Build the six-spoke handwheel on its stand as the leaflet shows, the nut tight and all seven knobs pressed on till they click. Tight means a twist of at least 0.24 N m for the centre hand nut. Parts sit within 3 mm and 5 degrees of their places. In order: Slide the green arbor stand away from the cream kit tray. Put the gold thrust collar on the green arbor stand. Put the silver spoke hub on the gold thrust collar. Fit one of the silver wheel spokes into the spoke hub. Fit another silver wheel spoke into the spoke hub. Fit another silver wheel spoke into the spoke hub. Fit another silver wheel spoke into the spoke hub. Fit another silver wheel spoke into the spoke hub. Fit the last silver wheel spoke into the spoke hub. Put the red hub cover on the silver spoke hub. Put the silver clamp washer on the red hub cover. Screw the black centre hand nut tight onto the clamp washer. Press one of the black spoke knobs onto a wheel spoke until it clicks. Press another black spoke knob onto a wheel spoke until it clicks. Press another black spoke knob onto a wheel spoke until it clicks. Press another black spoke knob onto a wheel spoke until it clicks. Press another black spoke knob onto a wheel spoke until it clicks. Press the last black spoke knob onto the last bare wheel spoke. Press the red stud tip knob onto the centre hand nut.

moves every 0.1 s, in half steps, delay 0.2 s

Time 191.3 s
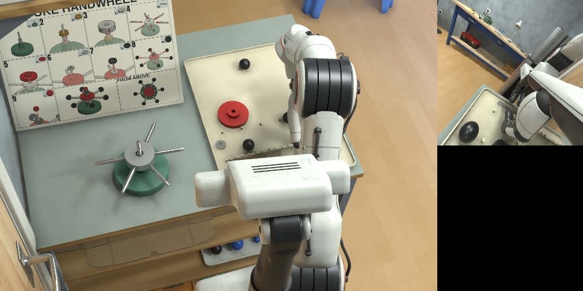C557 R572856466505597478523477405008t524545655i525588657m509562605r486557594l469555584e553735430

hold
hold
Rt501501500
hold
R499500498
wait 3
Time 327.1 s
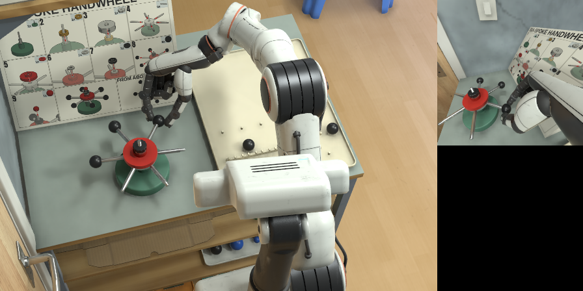C557 R477837487480582446406501535012t522543676i522589678m509563592r486560582l469558574e540734427

Rt500502500r500500501
Rt500501500i500499500m500501499r500500499l500500499
Rt500499500i500501500
Rt500499500
Rt500498500i500502500
Rt500497500i500503500
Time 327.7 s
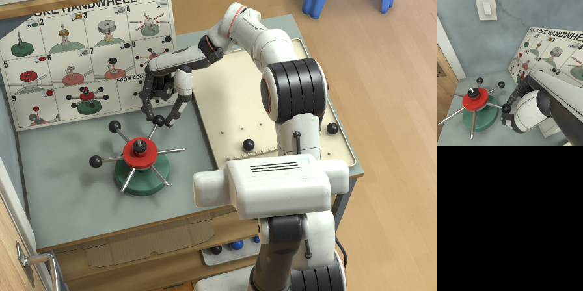C557 R477837487480582446406501535013t522542677i522590678m509563594r486559584l469557576e540734427

Rt500494500i500506500m500499502r500500501l500500501
Ri500506500m500498505r500498504l501499505
Rt500496500m500499507r500497505l501499505
Rm500500507r500497505l501499506
Rm499501506r500500503l501499503
Rr500500503l500500503
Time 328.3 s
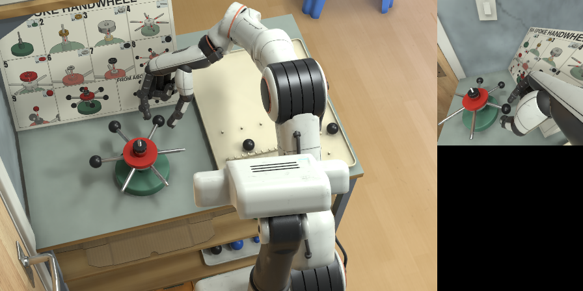C557 R477837487480582446406501535022t522536677i522598678m509561599r486557587l469556580e540734427

Rm500500502l500500502
Ri499500500r500501502
R504492500m500500501r500501502
R520470507504498500500
R541448511510496501500
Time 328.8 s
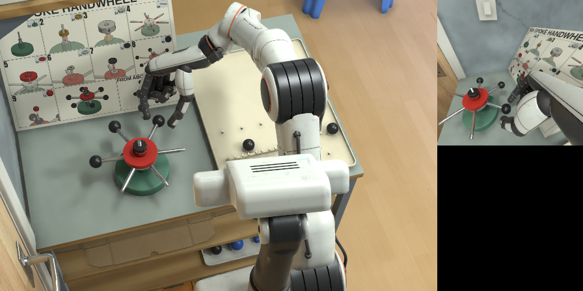C557 R477837487480582446406501535024t522535677i522599678m509561605r486556592l470556584e540734427

R577456497523486500500
R607482477538476498500
R616504464546466496500
R612518462549458492500
R610526463546456492500
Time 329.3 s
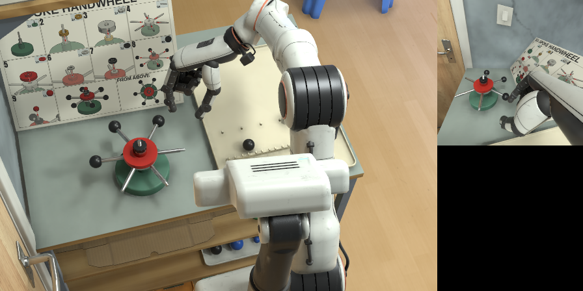C557 R496830486486592464403494522024t522535677i521599678m509561605r486557593l470556585e546727418

R607530465539458491500
R596534469527466491500
R576536476517478493500
R551536484506488494500
R527534491
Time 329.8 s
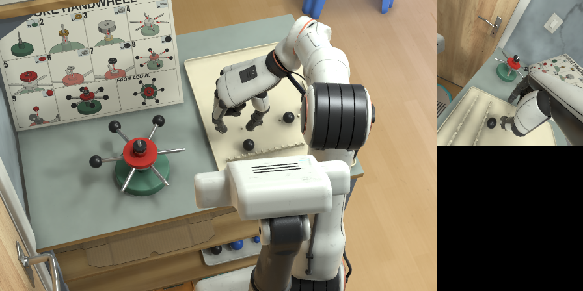C557 R525838480498600499401497486024t522535677i521599678m509561605r486557593l470556585e553720404

R511534496
R503528498
R501514497
hold
hold
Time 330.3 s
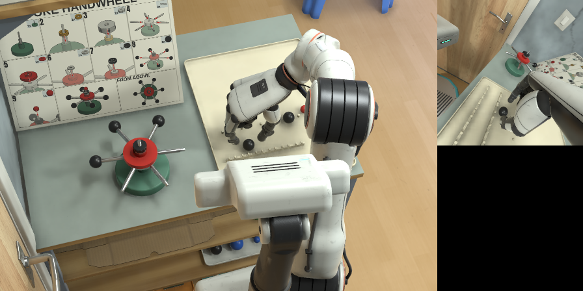C557 R530847479499600499402499482024t522535677i521599678m509561605r486557593l470556585e555721407

hold
R500514500
R500528500
R502528499
R503518498
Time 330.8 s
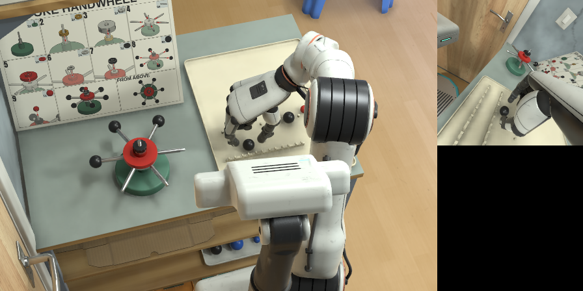C557 R530849479500600499402500482024t522535677i521599678m509561605r486557593l470556585e555721408

hold
R501500497
hold
hold
Rt500503500i500497500
Rt500505500i500494500
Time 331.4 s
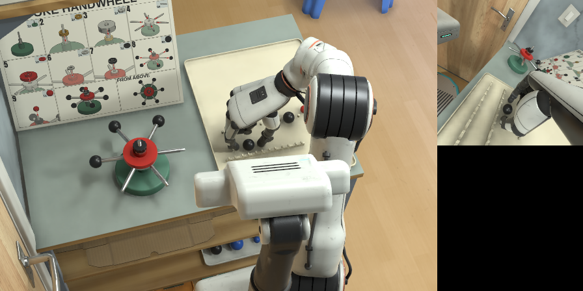C557 R531853479500600500402500482024t522535677i521599678m509561605r486557593l470556585e555723411

hold
Rt500504500i500494500
Rt500504500i500494500
Rt499504500i500494500
Rt499504500i500493500
Rt500502499i500495498
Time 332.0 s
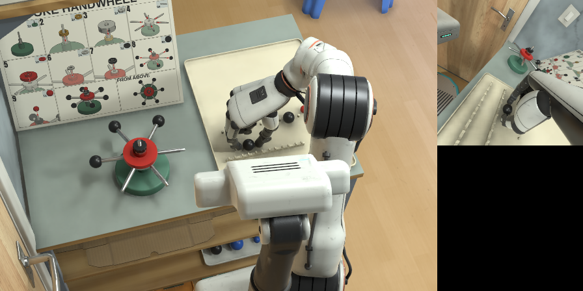C557 R531852479500600500402500482014t522541677i522592679m509561605r486557593l470556585e555722411

Rt501506498i501492497m500500497r500501497l501500498
Rt502510497i502490497m500500495r500500496l501501496
Ri501492498r500500496
Rt501511498m500500495r500500496l501501496
Ri501491498m500500496r500500496l501501497
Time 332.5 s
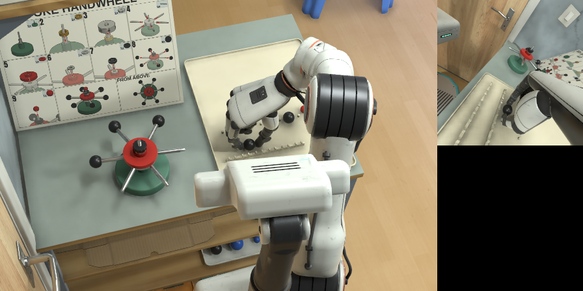C557 R531853479500600500402500482012t521542676i522588678m509562602r486557591l470556582e555723411

Rm500500496r499501496l500501497
Rm500500496r499501496l500500497
R500496500m500500496r500501496l500501497
R502486499i501491497m500500496r500501496l500501497
R502474499t502510497m500500496l500501497
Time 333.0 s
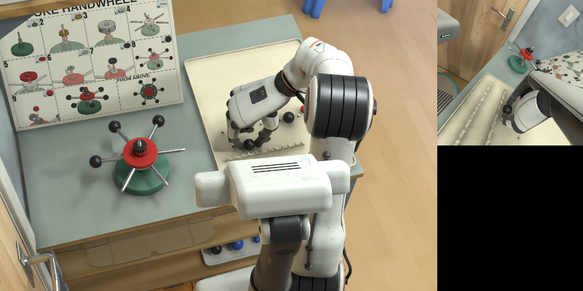C557 R531852479500600500402500482012t521542677i522588678m509562596r486558585l470558577e555722411

R502464499m500501497r499502498
R502462499
R501476497500500500500m500501498r499502499l500501499
R501492497
hold
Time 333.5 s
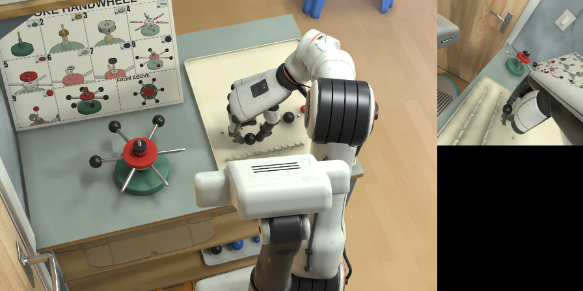C557 R531845479500600500402500482012t522542676i522588678m509563590r486560580l469559573e555721407

hold
R474476476501486490500
R447454453504472479500
R429450438508462470500
R426460432508456463500
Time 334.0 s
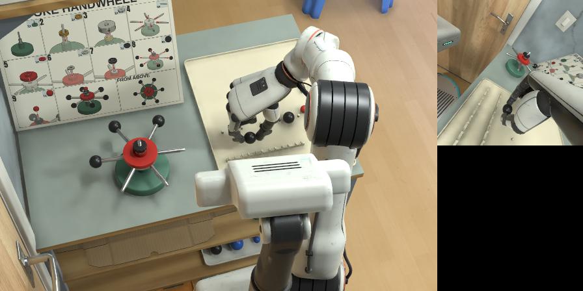C557 R529843477502600500402502478012t522542676i522588678m509564589r485560580l469560572e553719404

R429466430510452462500
R435470434513452462500
R439474436515452463500
R441480439517454467500
R444484440518456468500
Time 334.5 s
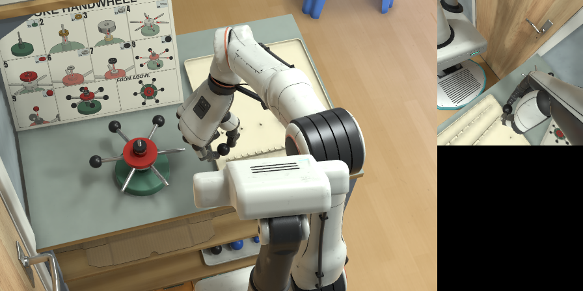C557 R512832460532593518426537444012t522542676i522588678m509564589r485560580l469560572e546715385

R447488441522456471500
R449490444523454472500
R450492446525454476500
R448496447527456479500
R447500445528454481500
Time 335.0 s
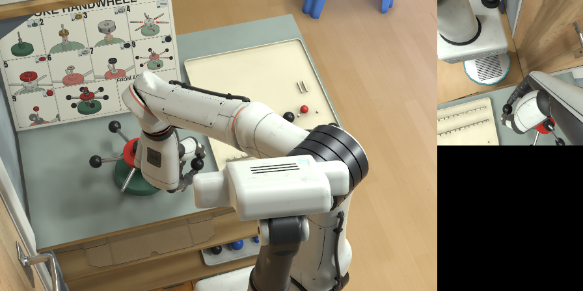C557 R497827447543572554471568432012t522542676i522588678m509564589r485560580l469560572e545714377

R446504448528454481500
R441512451531452482500
R432522452536448481500
R430534460534452482500
R430546476529460483500
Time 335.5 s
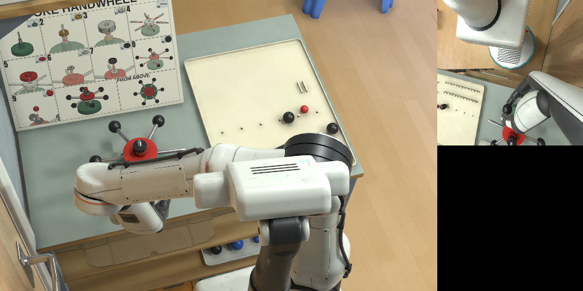C557 R480826434523544587513587453012t522542676i522588678m509564589r485560580l469560572e540714374

R442546492522472487500
R458538504512486493500
R472528507503494498500
R482520508
R491514505
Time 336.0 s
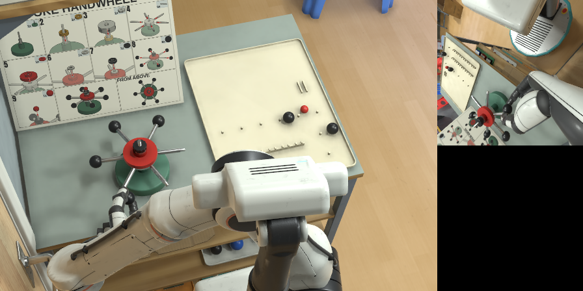C557 R461835429498518598537592484012t522542676i522588678m509564589r485560580l469560572e516721371

R498506504
R501500502
hold
R503498501500498500500
hold
